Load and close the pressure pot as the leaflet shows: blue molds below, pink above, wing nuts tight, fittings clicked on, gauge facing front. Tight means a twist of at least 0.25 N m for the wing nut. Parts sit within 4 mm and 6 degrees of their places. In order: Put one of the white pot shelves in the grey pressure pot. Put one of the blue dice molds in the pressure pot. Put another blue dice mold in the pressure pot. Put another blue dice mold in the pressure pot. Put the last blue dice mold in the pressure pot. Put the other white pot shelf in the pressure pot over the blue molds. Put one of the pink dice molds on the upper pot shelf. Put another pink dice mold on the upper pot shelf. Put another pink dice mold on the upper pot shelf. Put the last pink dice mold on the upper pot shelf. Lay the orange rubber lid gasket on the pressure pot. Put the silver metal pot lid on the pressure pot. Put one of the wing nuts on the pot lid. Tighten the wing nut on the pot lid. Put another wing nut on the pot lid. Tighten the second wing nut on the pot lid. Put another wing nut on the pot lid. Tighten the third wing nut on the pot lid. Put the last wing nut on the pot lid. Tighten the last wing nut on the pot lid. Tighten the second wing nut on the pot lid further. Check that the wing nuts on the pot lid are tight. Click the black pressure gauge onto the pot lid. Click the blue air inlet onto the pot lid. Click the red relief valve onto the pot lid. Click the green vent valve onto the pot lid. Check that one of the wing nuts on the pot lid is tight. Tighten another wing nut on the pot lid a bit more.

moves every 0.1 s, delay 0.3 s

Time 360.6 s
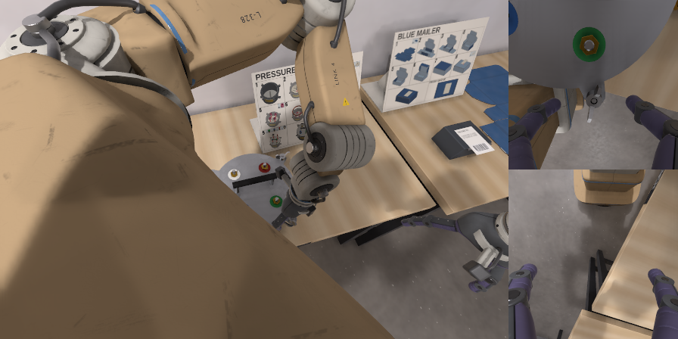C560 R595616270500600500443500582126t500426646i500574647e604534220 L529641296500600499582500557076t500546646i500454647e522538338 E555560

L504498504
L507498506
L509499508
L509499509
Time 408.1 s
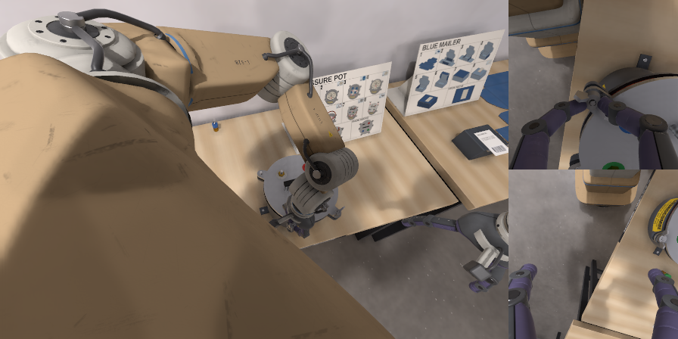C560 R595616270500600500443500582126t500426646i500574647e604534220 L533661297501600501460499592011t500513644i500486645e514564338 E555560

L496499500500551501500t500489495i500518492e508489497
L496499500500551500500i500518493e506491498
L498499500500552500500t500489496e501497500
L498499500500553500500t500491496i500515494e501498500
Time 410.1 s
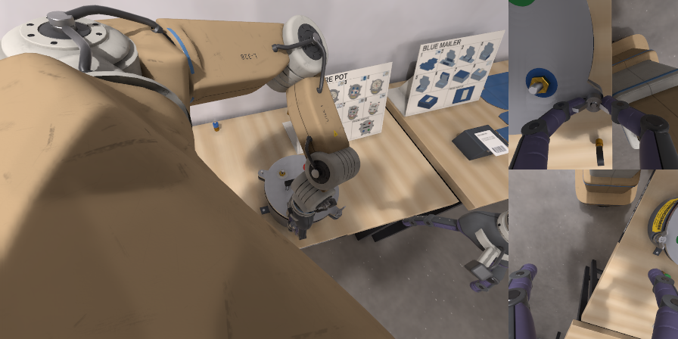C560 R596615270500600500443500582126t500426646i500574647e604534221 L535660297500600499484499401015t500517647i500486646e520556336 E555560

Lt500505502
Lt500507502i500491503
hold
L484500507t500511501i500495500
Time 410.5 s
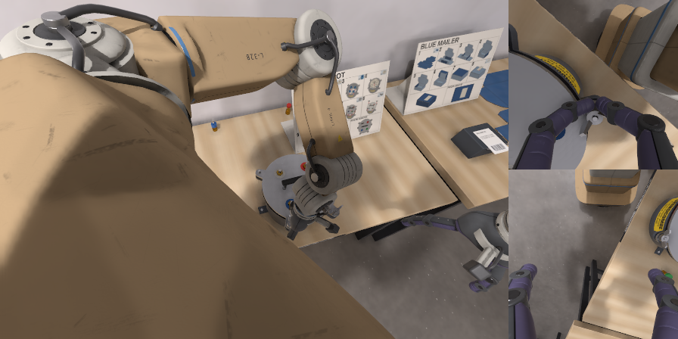C560 R594615270500600500443500582126t500426646i500574647e602534222 L534660296501600500446500416007t500512645i500488646e520553335 E555560

L488500506501502502500t500520501i500489500
L493499504500499502500t500522501
L496499503500499501500t500518500
L506499499500498499500t500500499i500496500
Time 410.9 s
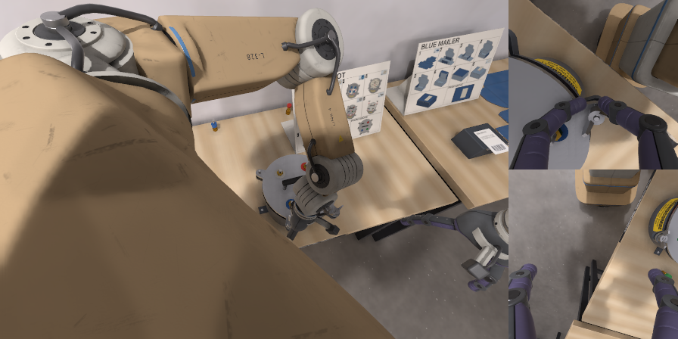C560 R594615270500600500443500582126t500426646i500574647e602534222 L534660296500600500444500417022t500520646i500482647e521553334 E555560

L507498497t500493500
L504497497t500492500
L500493498t500495500
L498488499
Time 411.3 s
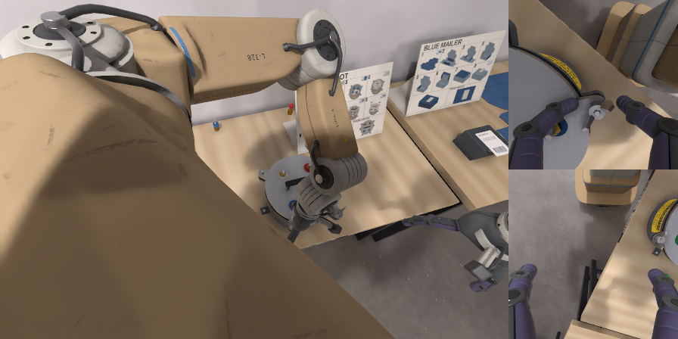C560 R596615270500600500443500582126t500426646i500574647e605534220 L536660296500600500446500416041t500532646i500475646e524553332 E555560

L498483500t500497499
L498480500
L499481500t500496499
L499486499t500499500
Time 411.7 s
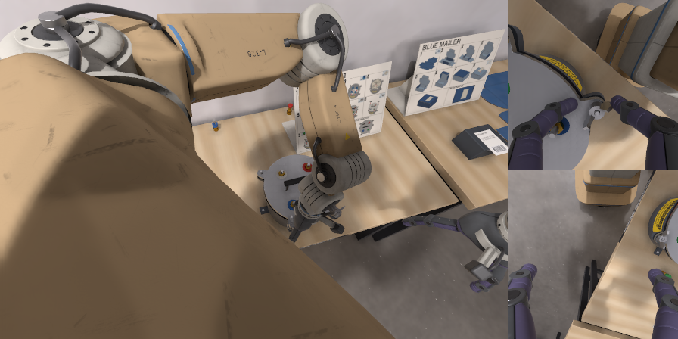C560 R596615270500600500443500582126t500426646i500574647e604534220 L536656295500600500446500416038t500528646i500474646e524550333 E555560

L499492499t500501500
hold
hold
hold
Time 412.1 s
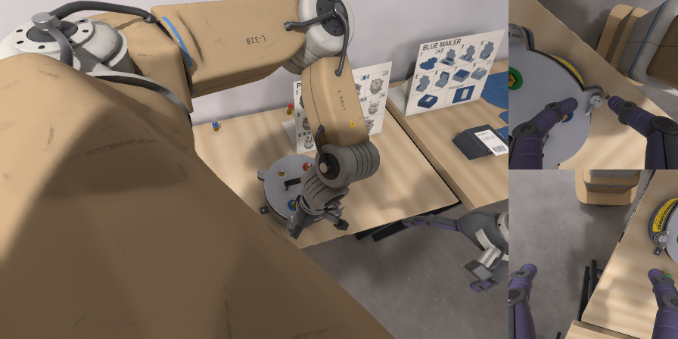C560 R596615270500600500443500582126t500426646i500574647e604534220 L536651296500600500446500416035t500525645i500474646e524546334 E555560

L497496504500494500500
L495493509500487500500
L492490515500479500500
L488488522500471500500
L485487529500462500500
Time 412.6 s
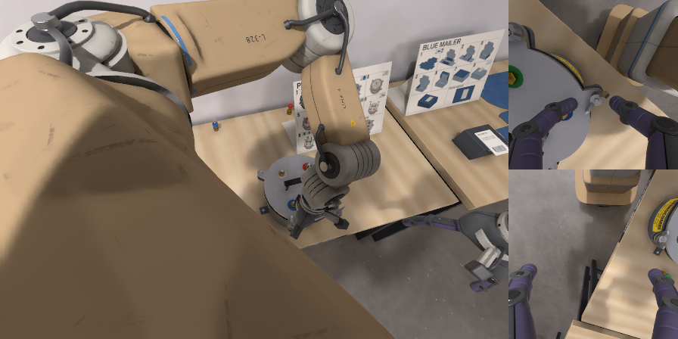C560 R596615270500600500443500582126t500426646i500574647e604534220 L536650296500600500449500414036t500527646i500474646e523545335 E555560

L483487535500455500500
L481489540500450500500
L479492544500445500500e457492530
L478495545500444501500
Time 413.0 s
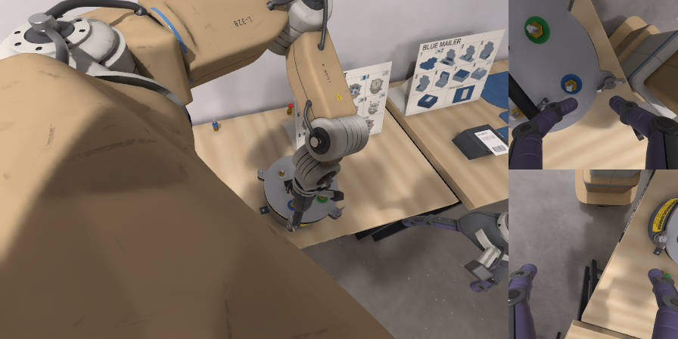C560 R596615270500600500443500582126t500426646i500574647e604534220 L531645307500600500498500400036t500527646i500474646e512542348 E555560

L478496545500444501500
L477495543501445500500
L475494543501444500500
L473494541500444500500
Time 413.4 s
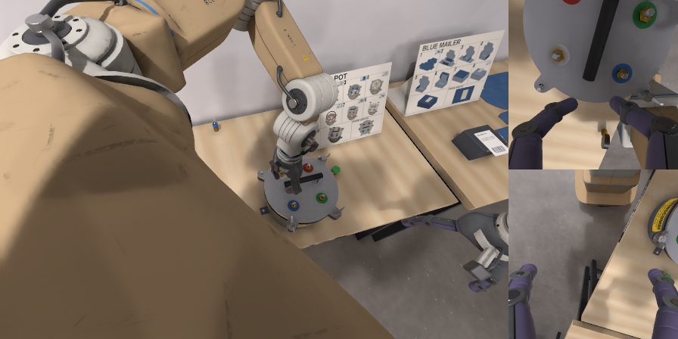C560 R596616270500600500443500582126t500426646i500574647e605534220 L522643327500600499571499430036t500527646i500474646e491540360 E555560

L470495539500444500500
L466495536501446501500e456496503
L462495534501446501500e455496500
L459495531500447500500e453499495
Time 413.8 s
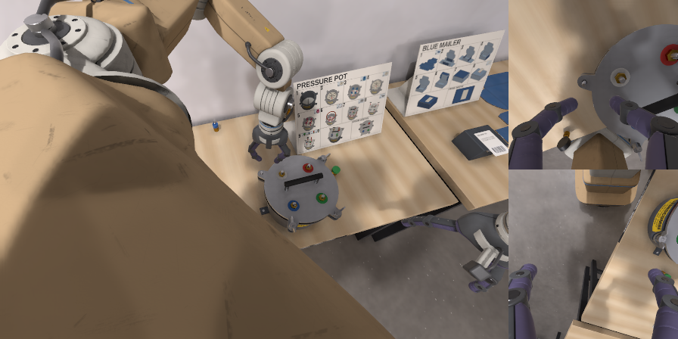C560 R596616270500600500443500582126t500426646i500574647e605534220 L511641346501600499600499507036t500527646i500474646e469539365 E555560

L457496529500449500500
L455495529501449501500
L456496527501450501500
L456495526501449501500
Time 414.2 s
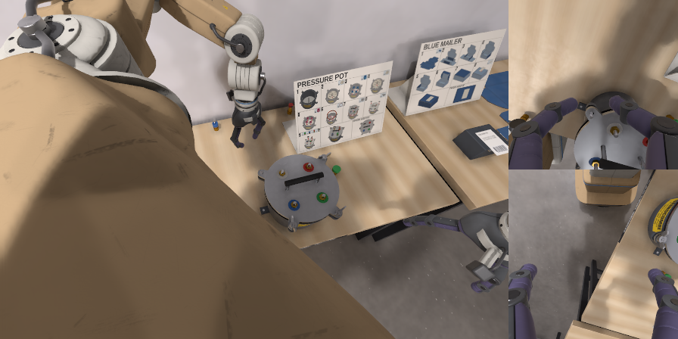C560 R596615269500600500443500582126t500426646i500574647e605534220 L495639361501600499564500577036t500527646i500474646e447538363 E555560

L455495525501450501500
L454495524502450501500
L453495522502450502500
L452495519503452502500e479504486
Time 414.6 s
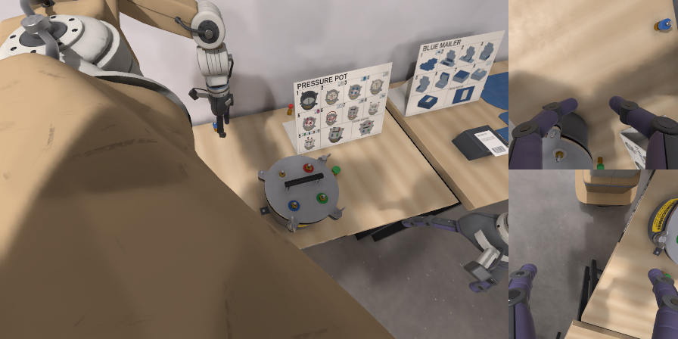C560 R596616269500600500443500582126t500426646i500574647e605534220 L476638373500600500493500600036t500527646i500474646e432539357 E555560

L452495517504454502500e481506486
L452495515504454502500e484505487
L452495513505454503500
L450495513506454503500
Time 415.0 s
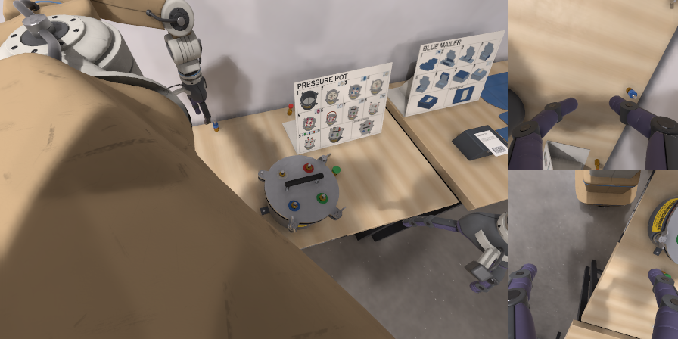C560 R596615269500600500443500582126t500426646i500574647e605534219 L455636383497600502428497569036t500527646i500474646e421539350 E555560

L449494514506455502500
L450493514507457501500
L451494514507458502500e496504495
L451495514507460502500
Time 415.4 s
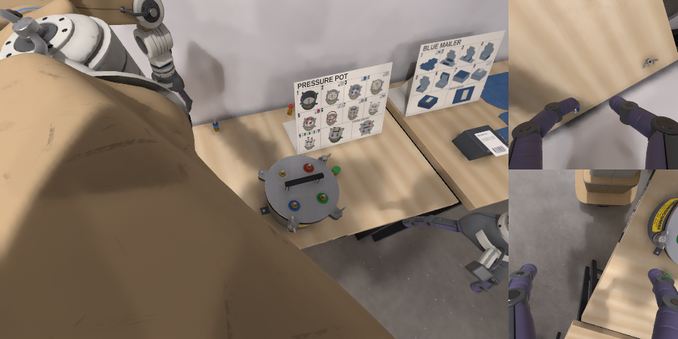C560 R596616269500600500443500582126t500426646i500574647e605534220 L434635390492600506401491506036t500527645i500474646e415541345 E555560

L453496513507464501500
L453497512507468501500
L456498510506472501500
L464499509505479501500
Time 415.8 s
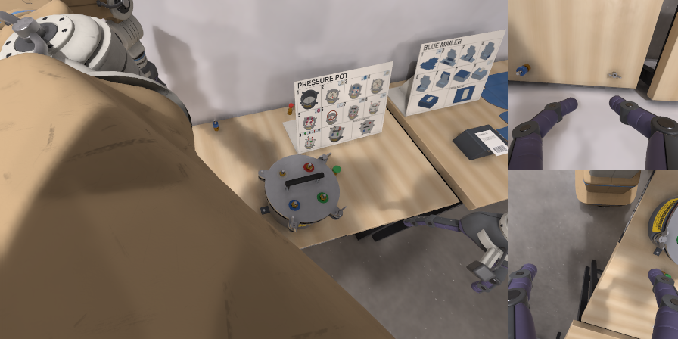C560 R596615269500600500443500582126t500426646i500574647e606534219 L415633396487599508412492453036t500527645i500474646e414541343 E555560

L471499508505484501500
L478499505504489501500
L485498502503494501500
L493497500501497500500
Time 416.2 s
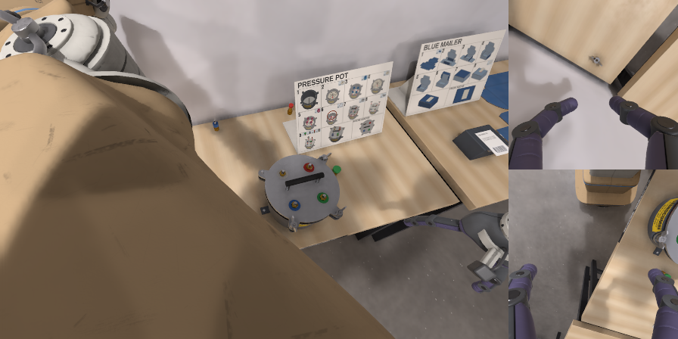C560 R597615269500600500443500582126t500426646i500574647e606533219 L396633401483598509440497420036t500527645i500474646e417542346 E555560

hold
hold
hold
hold
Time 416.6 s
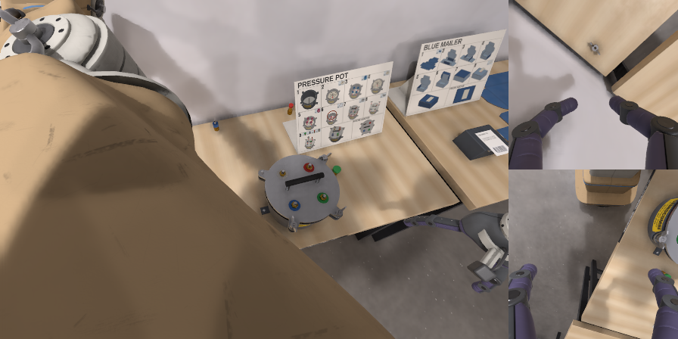C560 R597615269500600500443500582126t500426646i500574647e606534219 L389633404482598510450500413036t500527645i500474646e421542349 E555560

hold
R499500498 L500499497
R499503498 L500503497
R500509498e498509503 L501508497e500505501
R500514498e498515502 L501513497e499511500
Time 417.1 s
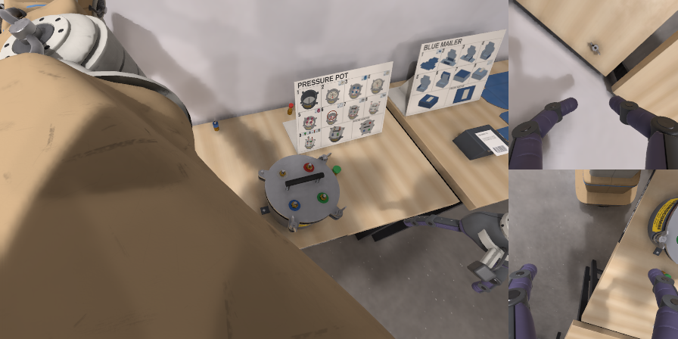C560 R597615269500600500443500582126t500426646i500574647e606534219 L389633404482598510450500414036t500527645i500474646e421542349 E555560

R499519498e499520502 L500517497e500518501
R500521498e498523502 L501521498501500500500e502522501
R500526498e498526503 L500525498e504521503
R500524498e498523503 L501522498e504517503
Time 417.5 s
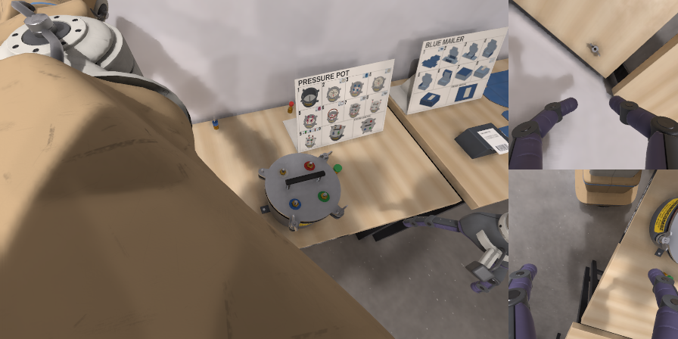C560 R596615269500600500443500582126t500426646i500574647e606534219 L389633403481598510450499414036t500527645i500474646e420541349 E555560

R500520498e498520502 L500518497e503518503
R500517498e499518502 L500516497e502519502
R499515498e498516502 L500514498e502517502
R499516498e498517503 L500515497e502516502
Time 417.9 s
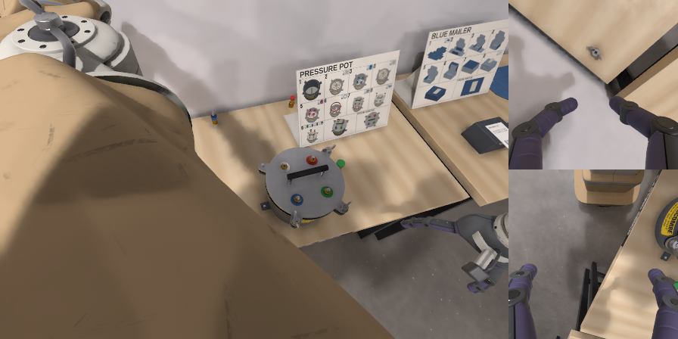C560 R596617269500600500443500582126t500426646i500574647e606536219 L389636403481598511450500414036t500527645i500474646e421541350 E555560

R499516498e498517503 L500515497e502516502
R500517498e498518503 L501515498e502517502
R500517499e499518502 L501515498e503519502
R500515499e499517502 L500514498e503518502
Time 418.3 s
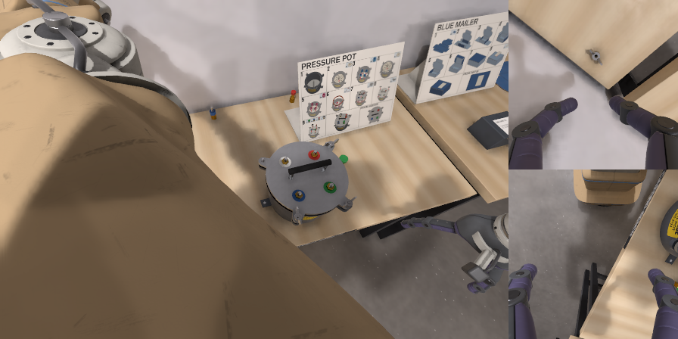C560 R596618269500600500443500582126t500426646i500574647e606536220 L389636403481598511450500414036t500527645i500474646e421541350 E555560

R499514498e499515502 L500513498e503515502
R499513498e499514502 L500512497e502513502
R500513498e499515502 L501512498e502515502
R500516498e499517503 L500514498e503518502
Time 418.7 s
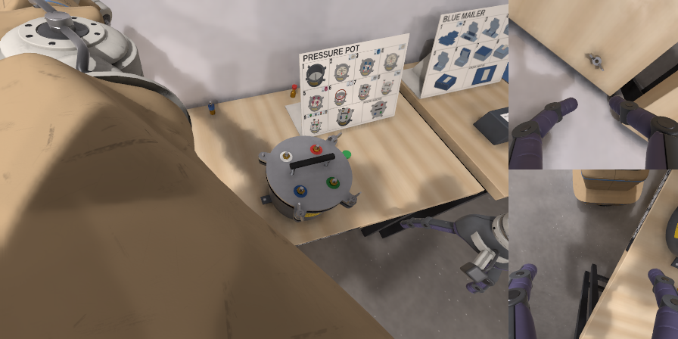C560 R596618269500600500443500582126t500426646i500574647e606536219 L389636403481598511450500414036t500527645i500474646e421540350 E555560

R500515499e499516503 L500514498e503517502
R499515499e498516503 L501514498e502516502
R499516498e499517502 L500515498e503518502
R500515498e499517502 L500514498e502517502
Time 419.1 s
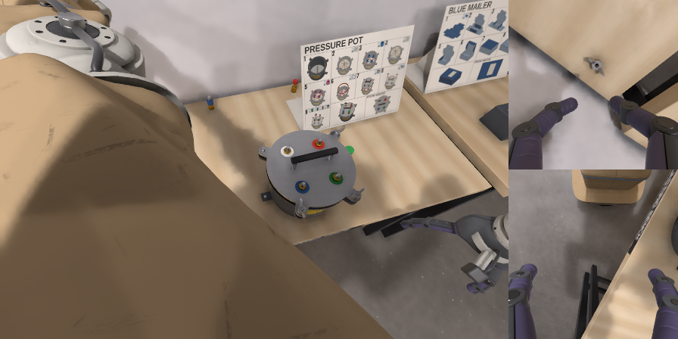C560 R596618269500600500443500582126t500426646i500574647e606536219 L389636403481598511450500413036t500527645i500474646e421540350 E555560

R500515498e499516502 L501513498e502517502
R500515498e499516502 L500513497e502516502
R499512499e499513502 L500511498e503514502
R499511499e499513503 L500511498e503513503
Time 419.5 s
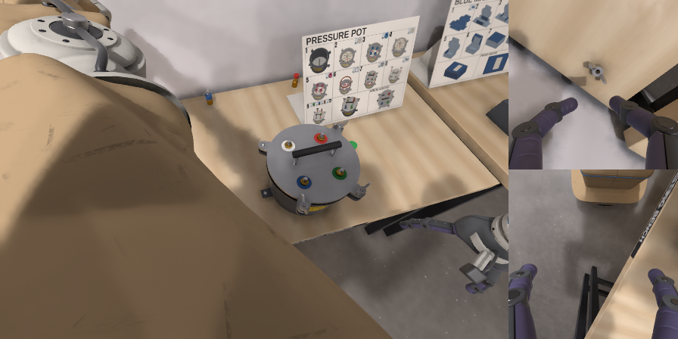C560 R596618269500600500443500582126t500426646i500574647e606535219 L389636403482598511450500414036t500527645i500474646e421539350 E555560

R499513498e499514502 L500512498e503514502
R500513498e499514502 L500512498e502514502
R500509498e500512501 L501508498e501513501
Re500507501 L501503498e501508500
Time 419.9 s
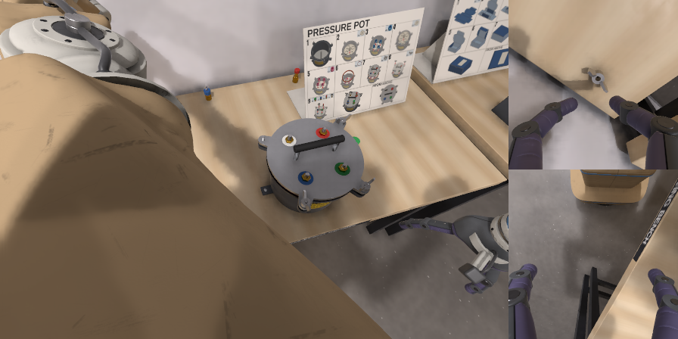C560 R595618269500600500443500582126t500426646i500574647e606536219 L388636403481598511450500413036t500527645i500474646e421539350 E555560

hold
R500499499
hold
hold
